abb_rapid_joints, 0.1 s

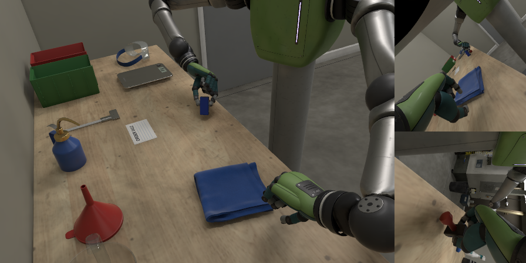R joints 60 75 -90 135 103 -22 -109, 361 -120 957, 64 43 -64, -56 83 0, 15, tips 15 26 124, 15 66 125, 6 45 63, -10 43 56, -22 42 51. L joints 67 32 -38 28 106 -112 -116, 609 321 983, 4 -45 -89, 35 84 -40, 19, tips 15 -23 124, 16 -70 126, 6 -44 74, -10 -41 66, -21 -39 59. Camera 987 522 1476, -55 -61 -58, -70 71 -9
T_ROB_R: MoveAbsJ [60.0,75.3,-89.9,134.7,102.9,-21.8,-109.1], vmax, fine, tool0;
T_ROB_R: g_MoveTo 15.2;
T_ROB_R: Set_thumb [15.3,25.6,124.3];
T_ROB_R: Set_index [15.5,66.2,125.4];
T_ROB_R: Set_middle [6.4,45.3,62.7];
T_ROB_R: Set_ring [-9.9,42.9,55.7];
T_ROB_R: Set_little [-21.8,41.9,50.9];
T_ROB_L: MoveAbsJ [67.0,32.2,-37.5,27.7,105.8,-111.7,-115.8], vmax, fine, tool0;
T_ROB_L: g_MoveTo 19.1;
T_ROB_L: Set_thumb [15.0,-22.8,124.2];
T_ROB_L: Set_index [15.5,-70.3,125.6];
T_ROB_L: Set_middle [6.4,-43.6,74.4];
T_ROB_L: Set_ring [-10.3,-40.6,65.7];
T_ROB_L: Set_little [-21.4,-39.3,59.4];

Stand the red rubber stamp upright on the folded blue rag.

T_ROB_R: MoveAbsJ [60.3,75.0,-90.0,134.6,101.8,-21.8,-107.2], vmax, fine, tool0;
T_ROB_R: g_MoveTo 0.0;
T_ROB_R: Set_thumb [15.4,34.1,122.0];
T_ROB_R: Set_index [16.4,58.6,123.8];
T_ROB_R: Set_middle [6.4,44.6,62.6];
T_ROB_R: Set_ring [-10.0,43.2,55.4];
T_ROB_R: Set_little [-21.5,42.0,51.1];
T_ROB_L: MoveAbsJ [67.0,32.1,-37.5,27.7,105.8,-111.7,-115.8], vmax, fine, tool0;
T_ROB_L: g_MoveTo 19.4;
T_ROB_L: Set_thumb [15.3,-22.8,125.1];
T_ROB_L: Set_index [15.5,-70.4,125.6];
T_ROB_L: Set_middle [6.3,-43.6,74.5];
T_ROB_L: Set_ring [-10.3,-40.7,65.8];
T_ROB_L: Set_little [-21.2,-39.4,59.3];
